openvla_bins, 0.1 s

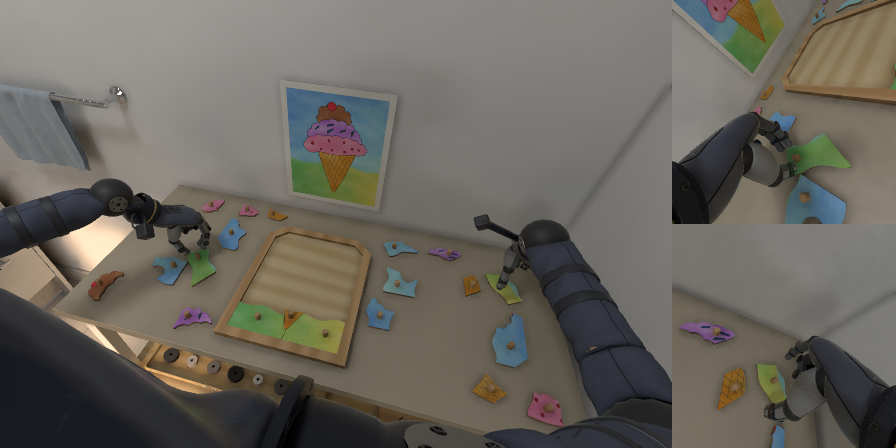R 391 108 763, -3 73 68, 56 -55 62, 53, tips 15 1 124, 15 95 125, 7 43 74, -10 40 66, -21 39 59. L -347 55 812, -4 73 68, -75 43 -50, 22, tips 15 -28 125, 24 -65 125, 6 -66 126, -10 -40 66, -21 -39 59. Base. Camera 656, 4 -73 -68

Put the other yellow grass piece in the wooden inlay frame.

131 130 131 129 130 131 101 128 133 128 128 125 128 128 128 128 128 128 128 128 128 128 128 128 128 128 128 128 59 128 128 128 128 128 128 128 128 128 128 128 128 128 128 128 128 128 128
